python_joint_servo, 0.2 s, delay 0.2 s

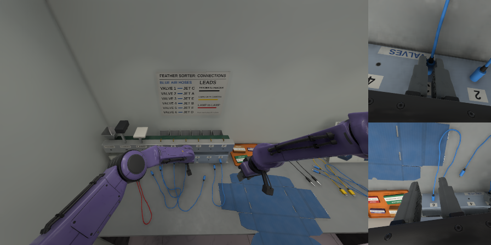R joints 158 12 -3 129 -16 -23 7, 425 -275 243, 17 3 -98, -18 98 0, 30. L joints 89 -11 37 50 -68 -45 80, 631 -12 58, 40 0 -92, 0 100 0, 13. Torso joints 838. Base. Head 0 38. Camera 134 0 787, 79 0 -62, 0 -100 0
right.servo_j([2.758, 0.213, -0.046, 2.254, -0.273, -0.399, 0.120])
right.gripper.move(0.030)
left.servo_j([1.546, -0.190, 0.651, 0.879, -1.181, -0.789, 1.394])
left.gripper.move(0.013)
torso.move(0.838)
base.move(0.000, 0.000, 0.000)
head.move(0.000, 0.665)

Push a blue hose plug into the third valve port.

right.servo_j([2.746, 0.216, -0.044, 2.239, -0.271, -0.406, 0.120])
left.servo_j([1.506, -0.201, 0.666, 0.797, -1.164, -0.803, 1.338])
left.gripper.move(0.000)
head.move(-0.001, 0.664)
